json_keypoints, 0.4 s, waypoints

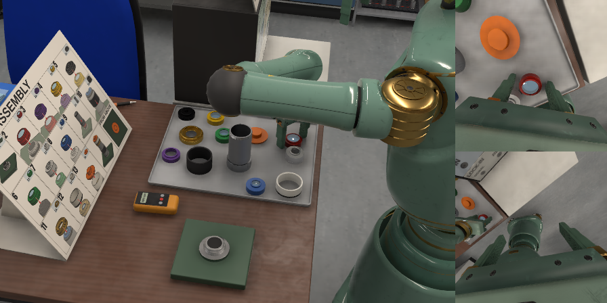R 380 -158 263, 0 0 -100, 0 -100 0, 110. L 392 88 19, 0 0 -100, -35 -94 0, 62. Base. Camera -87 1172 1032, 39 -63 -67, -84 -54 3
{"right": {"points": [380.6, -157.9, 382.9, 380.3, -93.0, 262.8, 380.4, -223.0, 262.9]}, "left": {"points": [391.8, 88.4, 138.6, 377.6, 50.2, 18.6, 406.4, 126.6, 18.6]}, "base": [0.0, 0.0, 0.000]}

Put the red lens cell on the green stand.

{"right": {"points": [380.5, -157.6, 382.9, 380.2, -92.7, 262.9, 380.3, -222.7, 263.0]}, "left": {"points": [387.6, 91.1, 138.1, 373.1, 53.1, 18.0, 401.9, 129.5, 18.1]}, "base": [0.0, -0.1, 0.000]}
